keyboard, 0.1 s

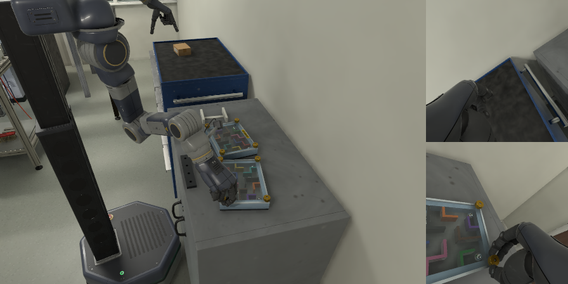R 26 594 529, 0 100 0, 77 0 -64, 9, tips 12 35 124, 25 60 124, 7 59 125, -10 42 56, -22 42 51. L -221 341 1310, 0 100 0, -94 0 -33, 71, tips 15 12 123, 15 -104 124, 6 -44 74, -10 -41 66, -21 -39 60. Base. Camera 643, 0 60 80, 100 0 0

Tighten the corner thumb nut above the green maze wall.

R> e3 x9 thumb 1 0 -1 L> x1
